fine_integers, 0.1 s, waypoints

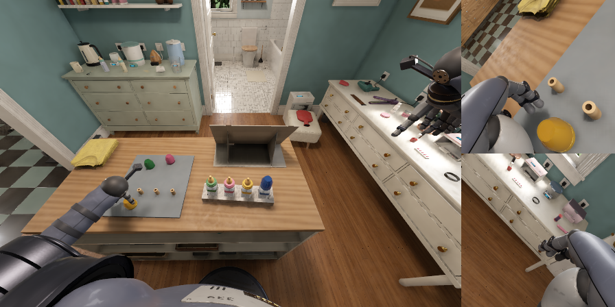R 604 -453 405, 0 0 -100, 43 -90 0, 96, tips 15 -12 123, 21 106 124, 4 106 125, -13 107 122, -28 104 102. L 333 531 74, 0 0 -100, -18 -98 0, 60, tips 15 -9 124, 24 -84 125, 6 -84 125, -10 -40 66, -21 -39 60. Base. Camera 127 16 706, 66 14 -74, 20 -98 0
60373,-45269,40507,30621,6847,-74,9600,1496,-1198,12308,2111,10566,12424,396,10619,12530,-1254,10669,12162,-2815,10437,10222,33264,53064,7403,-31280,2866,-42,6046,1508,-873,12435,2374,-8427,12534,635,-8411,12500,-970,-4018,6612,-2146,-3889,5976,0,0,0

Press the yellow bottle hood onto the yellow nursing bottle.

60387,-45277,40499,30620,6846,-75,9600,1493,-1192,12310,2112,10562,12425,393,10616,12531,-1256,10666,12164,-2816,10434,10224,33239,53098,6239,-31298,2879,59,6086,1494,-883,12436,2372,-8444,12534,633,-8427,12503,-973,-4077,6540,-2129,-3890,5985,0,17,1
